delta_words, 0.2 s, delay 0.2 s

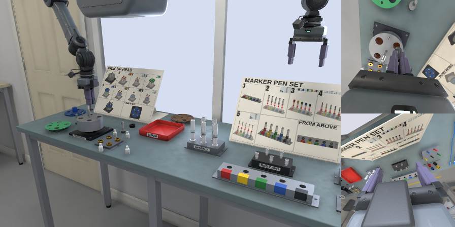R 488 137 964, 0 100 0, 74 0 -68, 94. L -401 350 1241, 0 100 0, 43 0 90, 9. Base. Camera 496, -1 32 95, 100 2 0

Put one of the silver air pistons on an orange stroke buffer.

R right 0 L left 7 down 13 near 4 tipaway 0 close 9 B500500500
